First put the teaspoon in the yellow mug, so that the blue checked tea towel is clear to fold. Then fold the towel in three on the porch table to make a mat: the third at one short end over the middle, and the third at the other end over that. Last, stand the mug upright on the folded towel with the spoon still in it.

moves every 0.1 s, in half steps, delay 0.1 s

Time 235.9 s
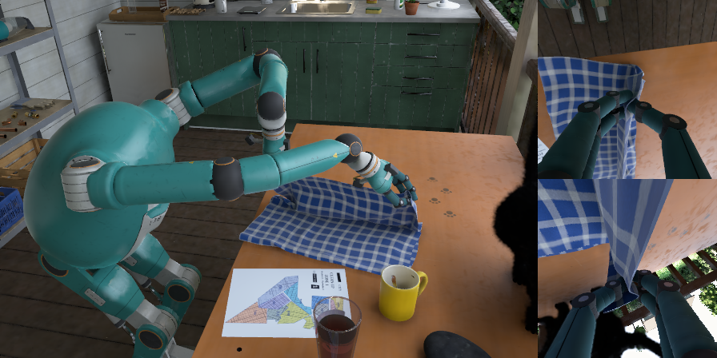C531 R580667499570571507526465590000t500495645i512504647m488503646e469626468 L497666536505597522539477589000t500507644i512499646m488500645e493603596

R486540456495500513500 L477544455505500498500
R488538459496500511500 L479540459
R491530467497500510500 L482530470503500499500
R494518478499500506500 L488520480
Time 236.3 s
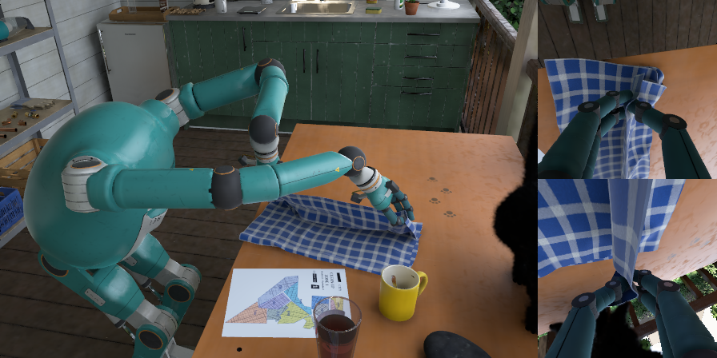C531 R576676491563577505530470591000t500495645i512504647m488503646e469629464 L493675527507596526538474588000t500507644i512499646m488500645e494607584

R500508488 L491512491
hold
R501502498 L497502501
hold
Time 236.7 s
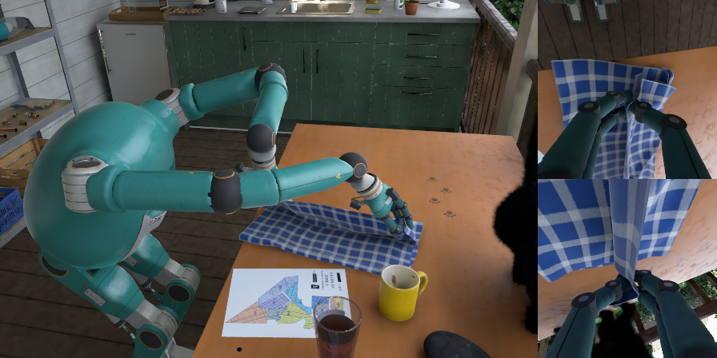C531 R576677489562578505530470591000t500495645i512504647m488504646e469630464 L492677525507596527538473588000t500507644i512499646m488500645e494607583

hold
hold
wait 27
R501502494 L495504497
R500506488499500502500 L493506492
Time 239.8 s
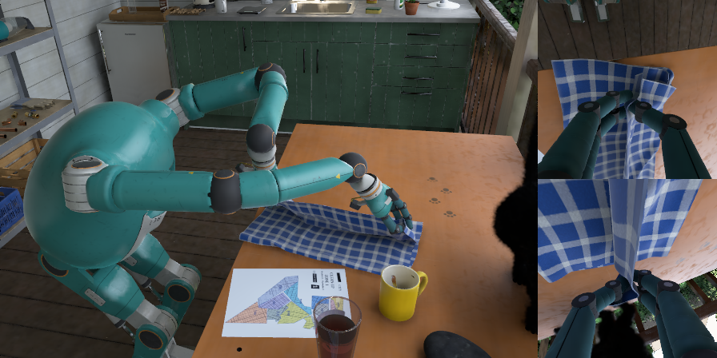C531 R576677489562579505530470591000t500495645i512504647m488504646e468630463 L491677525507596526538473588000t500507644i512499646m488500645e494608582

R494512481 L489512483502500501500
R493516476499500502500 L485518473
R491520470498500504500 L482520470503498499500
R490522469500500504500 L482522467503498499500
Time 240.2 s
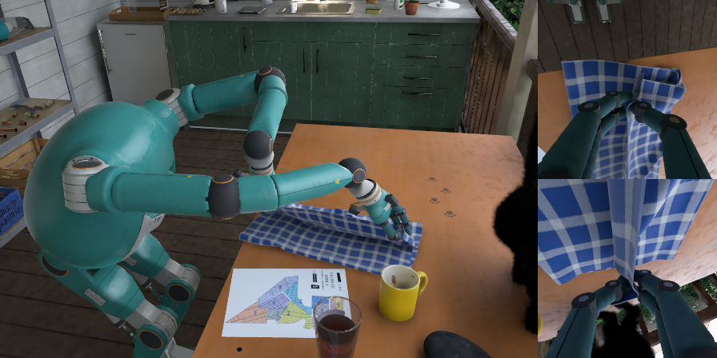C531 R574681484560580504531472591000t500495645i512504647m488504646e468631459 L489680519507596528538472588000t500507644i512499646m488500645e494609576

R489522466500500504500 L482524467
R489522466e495504472 L482524467502500501500
R490520469497500501500e492500473 L482522467
R490518469497500501500 L479522468503500499500
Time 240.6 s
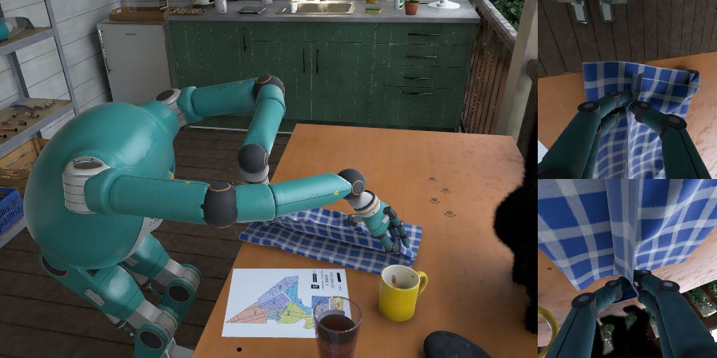C531 R571686478558581504532473591000t500495645i512504647m488504646e466632453 L486685512507595529538470588000t500507644i512499646m488500645e492613567

R491514470497500501500 L481520469
R489516474 L481518472
R493512480 L486514479
R496506486 L490510485
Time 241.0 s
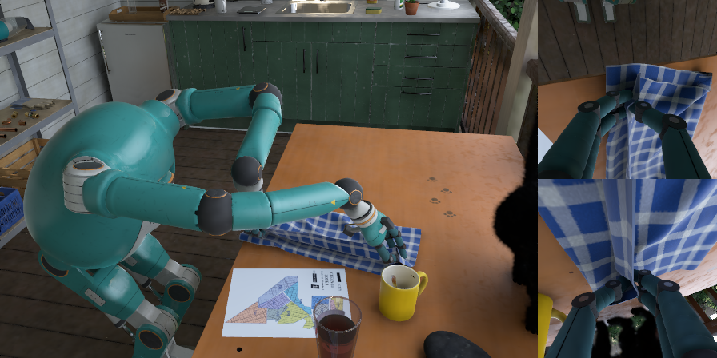C531 R568689473558582503532474591000t500495645i512504647m488504646e464633448 L483688506508595530538469587000t500507644i512499646m488500645e490615560

R500502491
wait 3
Rt500529481i500476486m500478487 L496500500i500522486m500519488
Rt500520488i500484491m500486492 Lt500482490i500513492m500511493
Rt500503496i500499497m500500497 Lt500497498i500498498m500497499
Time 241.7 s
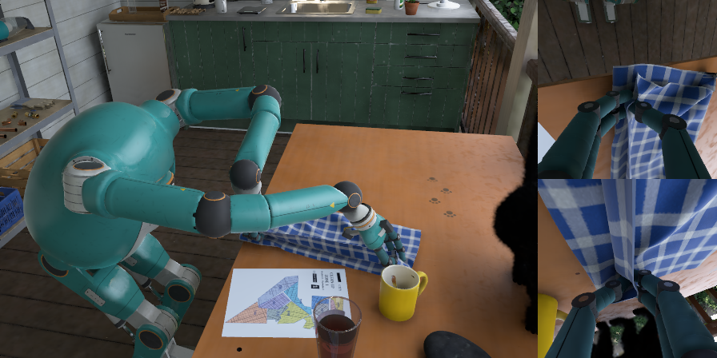C531 R568689472558582503532474591000t500495645i512504647m488504646e464633448 L482689505508595530538469587000t500507644i512499646m488499645e490616559

Rt500492500i500508500m500509500 Lt500507501i500489500m500488501
Rt500490501i500509500m500510500 Lt500509502i500488500m500487501
Rt500490502i500509501m500509501 Lt500509503i500489501m500489501
Rt500495501i500505501m500504501 Lt500504501i500495501m500491501
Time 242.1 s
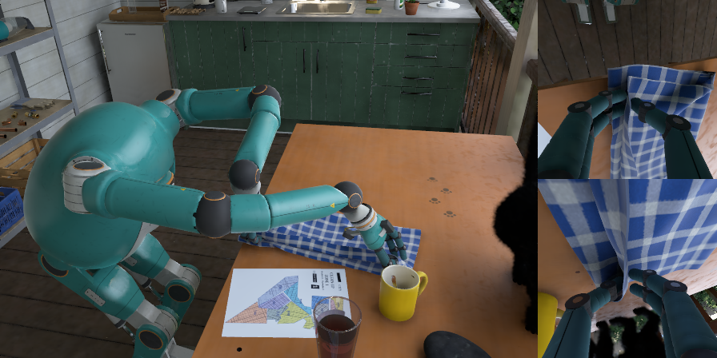C531 R568689472558582503532474591009t500486645i512513646m488513646e464633448 L482689505507595530538469587010t500514645i512487646m488488646e490616559

Rt500499500i500501500 Lt500501500
R498500499499500502500i500501500 Lm500495501
R496500498i500500499 L500500496497502501500
R494500494497502501500t500498500i500502500m500502500 L499500493496502503500t500502500i500498500m500496500
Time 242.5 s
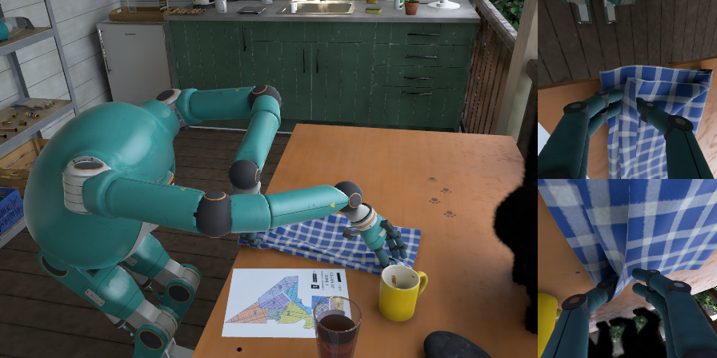C531 R568689472557582502532475591012t500485645i512515647m488514647e464633448 L482689505507595529538470587014t500515645i512486647m488482647e490616559

R490500490496502500500 L497502489494504503500
R489500487494502499500t500496500i500503500m500504500 L496502486492506502500t500504500i500497500m500496500
R487500486494502499500 L494500485492506502500m500497500
R486500488496502500500t500496500i500504500m500503500 L495500484491504504500t500504500i500496500m500496500
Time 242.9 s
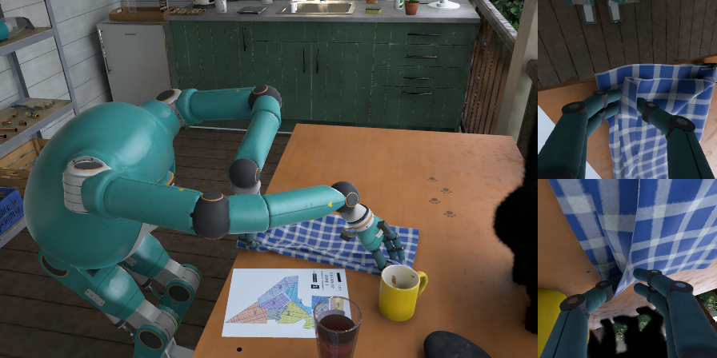C531 R565689469558582498534478592018t500482645i512517646m488517647e463632445 L481689502506597524542476587020t500519645i512483647m488479647e490616560

R487500486496502500500i500503500m500502500 L495500484494504503500m500498500
R485500485495500502500t500497500i500503500m500503500 L495500484494504503500t500504500i500496500
R484498487495500502500i500502500 L495500484495504502500
R484496487496502500500t500497500i500503500m500503500 L495498484495504502500t500503500i500496500m500499500
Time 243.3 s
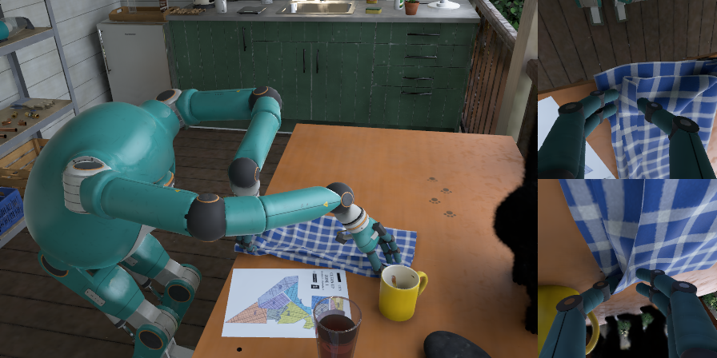C531 R562689466557582495535482592024t500478645i512520646m488520647e461631441 L480689498505598519545481587027t500523645i512479647m488478646e490617559

R482494490496502500500t500498500 L496494482495502502500
R482488492496502503500t500497500i500503500m500503500 L498488483496502503500t500502500i500497500m500498500
R481478497496502503500e492478489 L499478486496502503500
R482474499e489474487 L500474488495500502500t500502500i500498500m500498500
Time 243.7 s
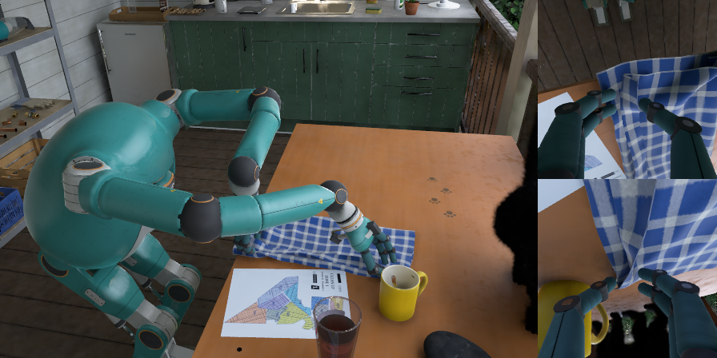C531 R558686464557582491536485592030t500476645i512523646m488523647e459627438 L480686494503599516547484587031t500525645i512476647m488476646e489617558

R487476499498500499500 L501476489
R491484500 L502482492
hold
R497498501499500502500 L500498500498500499500
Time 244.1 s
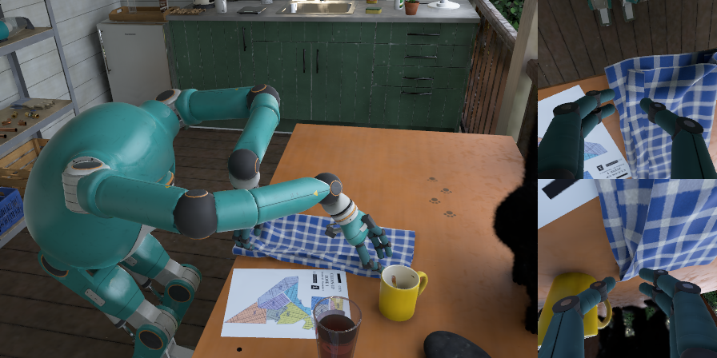C531 R556682464557582491536485592031t500475645i512524647m488524647e457625436 L480682493503599514547486587034t500526645i512475647m488475646e489615558

hold
L500500500
R501498503 L501500498
R501490510 L507496499496500500500
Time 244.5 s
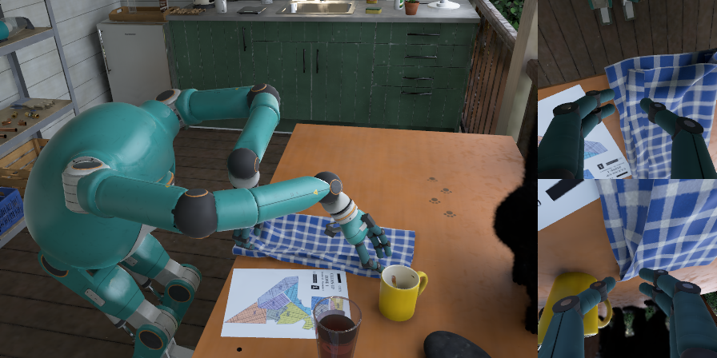C531 R556682464556582490536486592031t500475645i512524647m488524647e458624436 L480682493504599513546487588034t500526645i512475647m488475646e489615558

R500480521501502498500 L515490501492498498500t500499500i500501500
R499474531505508498500 L524486502488498498500m500501500
R502472533512518500500t500501500i500499500m500498500 L530482500483496498500e510484535
R507476524522532498500m500499500 L533482502481496497500t500495499i500505499m500504500e512486541
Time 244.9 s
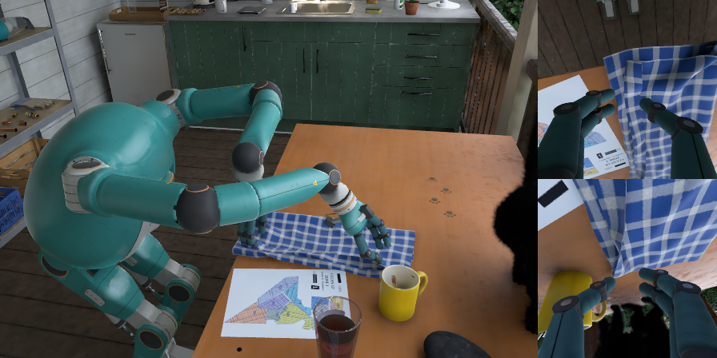C531 R556677470557582490542481589031t500475645i512524647m488524647e459622439 L485680493505600504545494589033t500525645i512476647m488476646e491613564

R510486515528544495500m500498500 L533482502482496495500t500499500i500501500m500499500
R511494504532552495500t500501500i500499500m500499500 L531486501482498495500t500495499i500505499m500503499
R512498502535554494500 L530486500481498497500t500500501i500501500m500501500
R513500501536556492500t500504499i500497499m500496499e507504513 L531488501483496498500i500500501
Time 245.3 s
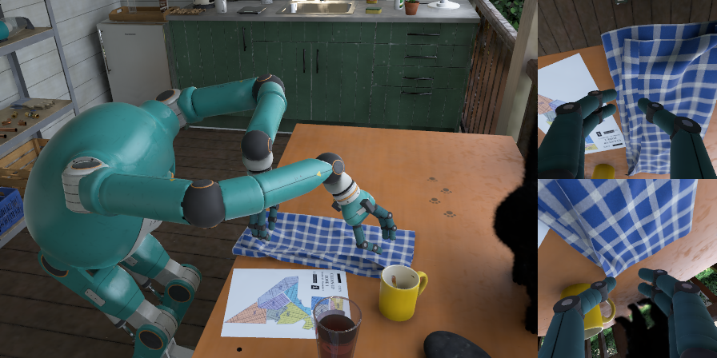C531 R559675472556582489569461561029t500476645i512523646m488522647e461623443 L492676493508599491543505590026t500522645i512479646m488478646e493612572

R513500501536556492500t500501500i500500501m500499500 L531488501483496498500t500501500i500499500m500499500
R512500502537556495500t500506498i500496499m500495498 L530490500483496498500m500500501
R512502500537556495500t500501500i500498500m500499500 L529494502483496498500t500499500i500501500m500501501
R513504501536556492500t500505499i500496499m500496499 L531496501484496496500m500501500
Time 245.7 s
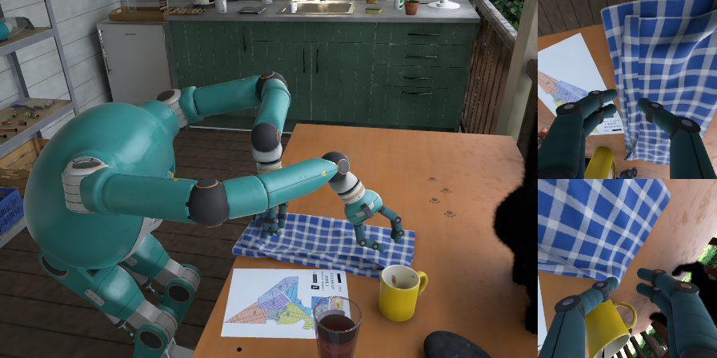C531 R561675472555583488583447515021t500480644i512520646m488518646e463625446 L498674493511597479540516590027t500522645i512478646m488478647e495613580

R513506501534556491500t500498501i500501501m500501501 L531496501484498496500
R513506501534556491500t500505499i500496499m500496499 L530500500483498498500t500499500i500501500m500501500
R512508502536556492500t500498501i500501501m500501501e508504518 L530502500481496497500m500501500
R513510501536556492500t500504499i500496499m500497499e506506517 L531502501481496497500t500495499i500504499m500503499
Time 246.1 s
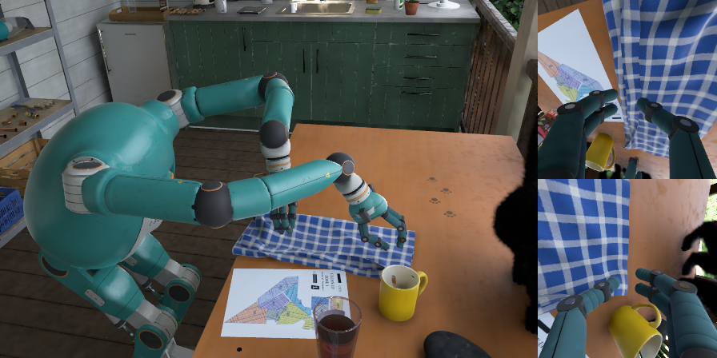C531 R564677472555583487576444465018t500482644i512518646m488517646e464628449 L505674493514593467539526589025t500522646i512479647m488479647e497616586

R512508502534556491500t500498501i500501501m500501501 L529504502483498498500t500499500i500501500m500501500
R512514500534556491500t500503499i500497499m500497499 L529506502483498498500i500501500m500501500
R513512501534556491500t500499501i500500501m500501501 L531506501483496498500
R513514501536556492500 L531508501482496499500
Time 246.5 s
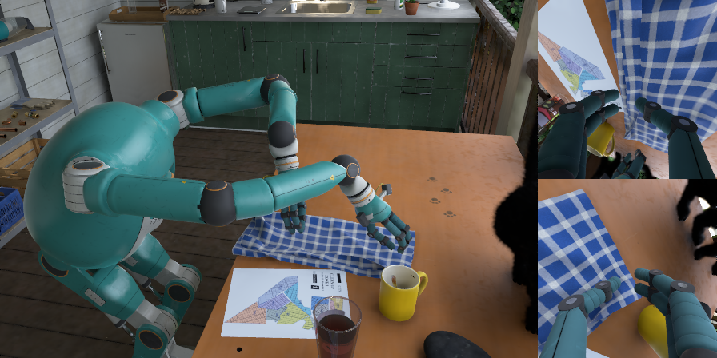C531 R567679472554583486548455425016t500483644i512517646m488516646e466631454 L512675493516588456537536585022t500520645i512481647m488480646e498620593

R512514502534556491500m500501500 L531510501482498499500
R512516500533554491500 L530510500483498498500
R511516501532550492500 L530510500483498498500
R509516500523540495500 L529510498486498497500
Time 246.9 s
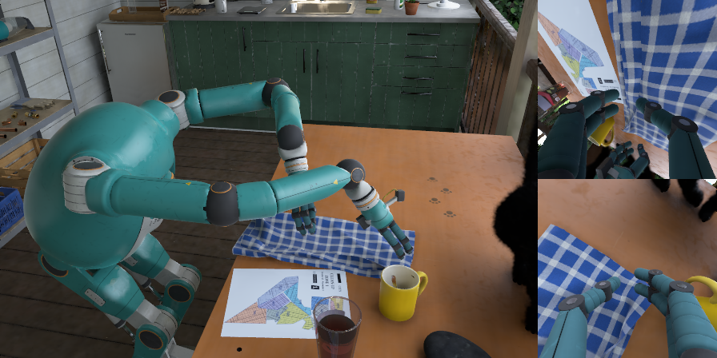C531 R570682472554583485511476404018t500482645i512517647m488517646e467634458 L518677492518581445536547581022t500520646i512481647m488481646e498625599

R508514502516528495500 L528508495487496495500
R504514500509514496500 L524506493489496496500
R500514500503504499500 L523506492491498495500t500499500i500501500
R500514500 L524506490492500493500m500501500e500504500
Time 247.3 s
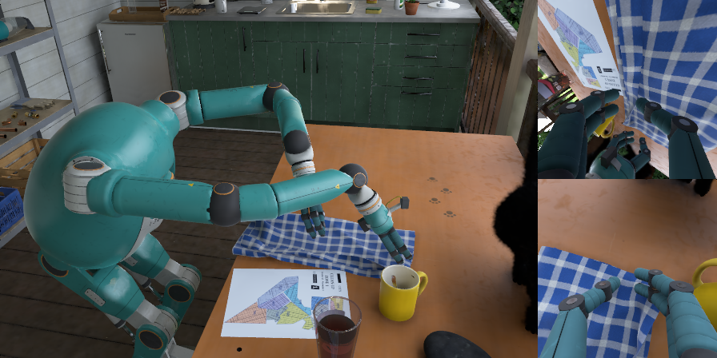C531 R571685473554583485497484401018t500482645i512517647m488517646e468636460 L523678491521577439536552578022t500520646i512481647m488481646e498628600

R500514500500500500500 L524506490492498493500
R501514498 L523506492491498495500
R501512498 L524506490491498495500t500499500i500501500
R500512500 L526506489491498495500
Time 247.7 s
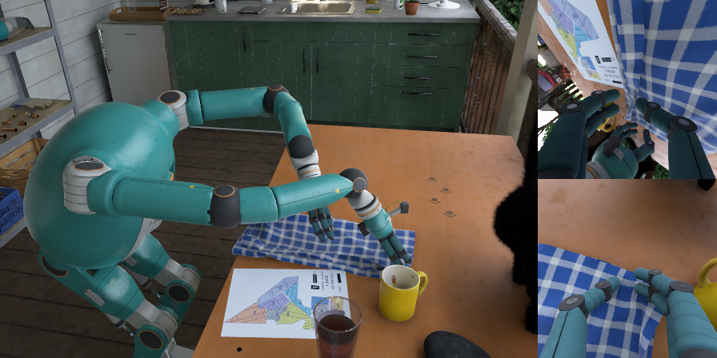C531 R571688472554583485497484401018t500482645i512517647m488517646e468638461 L529680489525571434538555574020t500519645i512482647m488481646e498631600

R499510502 L526506489491498495500
R500508500e500496500 L529508489491496495500
L533510486490496492500t500501500
R500502500 L535510485489498492500
